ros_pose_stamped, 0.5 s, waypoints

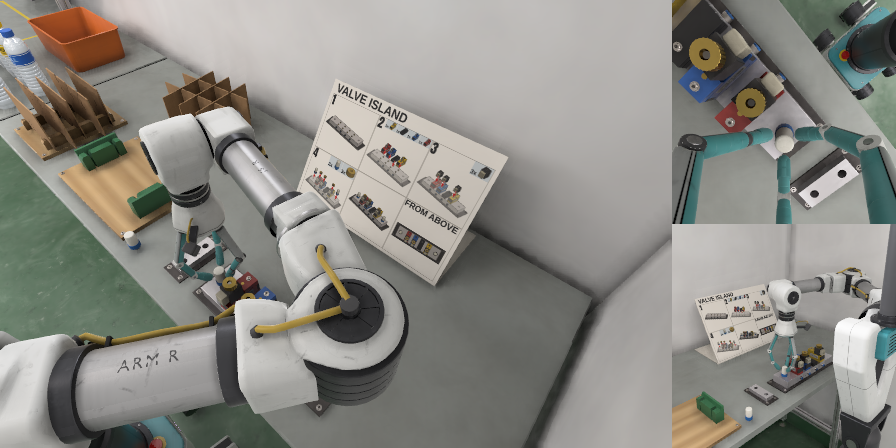R 395 -95 77, 0 0 -100, -32 95 0, 29, tips 0 -21 200, 18 10 199, -18 10 200. Base. Camera 215 -532 696, 51 42 -75, 65 -76 2
pose: {position: {x: 0.3948, y: -0.0952, z: 0.0771}, orientation: {x: 0.161, y: -0.987, z: 0.002, w: 0.000}}
gripper: {position: 0.0286}
thumb: {thumb_x: 0.0000, thumb_y: -0.0208, thumb_z: 0.1996}
index: {index_x: 0.0182, index_y: 0.0100, index_z: 0.1993}
middle: {middle_x: -0.0177, middle_y: 0.0101, middle_z: 0.1996}
base: {forward: 0.0000, left: 0.0000, turn_left: 0.000}

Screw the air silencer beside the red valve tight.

pose: {position: {x: 0.3951, y: -0.0952, z: 0.0769}, orientation: {x: 0.573, y: -0.820, z: 0.000, w: 0.001}}
gripper: {position: 0.0283}
thumb: {thumb_x: 0.0000, thumb_y: -0.0209, thumb_z: 0.1996}
index: {index_x: 0.0179, index_y: 0.0099, index_z: 0.1992}
middle: {middle_x: -0.0182, middle_y: 0.0101, middle_z: 0.1996}
base: {forward: 0.0001, left: 0.0000, turn_left: 0.000}
